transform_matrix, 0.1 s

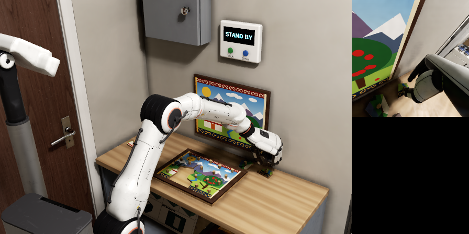R 752 -236 66, 20 3 -98, 34 -94 4, 10, tips 21 44 177, 22 89 178, 9 62 105, -14 57 94, -30 56 85. Base. Camera -583 -567 952, 78 44 -45, 47 -88 -5
matrix: 0.920 0.338 0.198 0.752 0.339 -0.940 0.031 -0.236 0.197 0.039 -0.980 0.066; gripper: 0.010; thumb: 0.021 0.044 0.177; index: 0.022 0.089 0.178; middle: 0.009 0.062 0.105; ring: -0.014 0.057 0.094; little: -0.030 0.056 0.085
base: 0.000 0.000 0.000

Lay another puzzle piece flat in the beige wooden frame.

matrix: 0.919 0.332 0.211 0.755 0.334 -0.942 0.026 -0.238 0.208 0.047 -0.977 0.057; index: 0.022 0.088 0.178
